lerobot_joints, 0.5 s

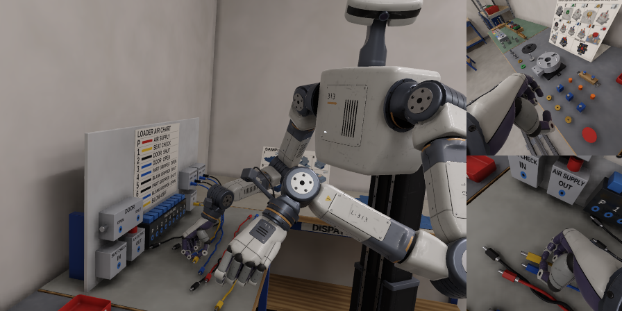R joints -13 36 -14 103 22 -54 64, 417 -287 34, -2 44 -90, 81 -52 -27, 0, tips 16 35 107, 19 50 109, 7 45 62, -10 43 56, -22 42 51. L joints 14 32 -28 120 7 -84 79, 524 197 229, 20 -29 -93, -82 -57 0, 18, tips 17 -24 106, 17 -70 107, 6 -44 74, -10 -40 66, -22 -39 60. Torso joints 937. Base. Camera 804 788 574, -41 -90 -16, -91 41 7
{"right_j1.pos": -12.7, "right_j2.pos": 35.9, "right_j3.pos": -13.6, "right_j4.pos": 103.0, "right_j5.pos": 22.4, "right_j6.pos": -53.7, "right_j7.pos": 64.4, "right_grip.pos": 0, "right_thumb_x.pos": 16.3, "right_thumb_y.pos": 35.4, "right_thumb_z.pos": 107.3, "right_index_x.pos": 19.2, "right_index_y.pos": 50.3, "right_index_z.pos": 108.8, "right_middle_x.pos": 6.7, "right_middle_y.pos": 44.9, "right_middle_z.pos": 62.5, "right_ring_x.pos": -9.6, "right_ring_y.pos": 43.0, "right_ring_z.pos": 55.7, "right_little_x.pos": -21.8, "right_little_y.pos": 41.9, "right_little_z.pos": 50.7, "left_j1.pos": 13.9, "left_j2.pos": 32.1, "left_j3.pos": -28.3, "left_j4.pos": 120.2, "left_j5.pos": 6.5, "left_j6.pos": -84.4, "left_j7.pos": 78.7, "left_grip.pos": 19, "left_thumb_x.pos": 17.2, "left_thumb_y.pos": -23.5, "left_thumb_z.pos": 106.4, "left_index_x.pos": 17.2, "left_index_y.pos": -70.1, "left_index_z.pos": 107.1, "left_middle_x.pos": 6.4, "left_middle_y.pos": -43.8, "left_middle_z.pos": 73.9, "left_ring_x.pos": -10.2, "left_ring_y.pos": -40.3, "left_ring_z.pos": 65.8, "left_little_x.pos": -21.8, "left_little_y.pos": -38.7, "left_little_z.pos": 59.8, "t1.pos": 936.6, "forward.pos": 0.0, "left.pos": 0.0, "turn_left.pos": 0.0}

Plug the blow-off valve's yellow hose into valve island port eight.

{"right_j1.pos": -22.6, "right_j2.pos": 36.6, "right_j3.pos": -0.8, "right_j4.pos": 117.2, "right_j5.pos": 15.5, "right_j6.pos": -62.6, "right_j7.pos": 77.3, "right_grip.pos": 0, "right_thumb_x.pos": 19.8, "right_thumb_y.pos": 55.5, "right_thumb_z.pos": 95.3, "right_index_x.pos": 23.7, "right_index_y.pos": 32.3, "right_index_z.pos": 94.3, "right_middle_x.pos": 6.6, "right_middle_y.pos": 44.7, "right_middle_z.pos": 62.7, "right_ring_x.pos": -10.6, "right_ring_y.pos": 43.0, "right_ring_z.pos": 55.7, "right_little_x.pos": -21.1, "right_little_y.pos": 41.0, "right_little_z.pos": 51.2, "left_j1.pos": 13.8, "left_j2.pos": 32.1, "left_j3.pos": -28.3, "left_j4.pos": 120.3, "left_j5.pos": 6.5, "left_j6.pos": -84.5, "left_j7.pos": 78.8, "left_grip.pos": 19, "left_thumb_x.pos": 17.2, "left_thumb_y.pos": -22.6, "left_thumb_z.pos": 106.4, "left_index_x.pos": 17.2, "left_index_y.pos": -70.0, "left_index_z.pos": 107.2, "left_middle_x.pos": 6.2, "left_middle_y.pos": -43.9, "left_middle_z.pos": 73.5, "left_ring_x.pos": -10.2, "left_ring_y.pos": -40.5, "left_ring_z.pos": 65.4, "left_little_x.pos": -21.5, "left_little_y.pos": -38.7, "left_little_z.pos": 59.8, "t1.pos": 936.5, "forward.pos": -0.1, "left.pos": 0.0, "turn_left.pos": 0.0}
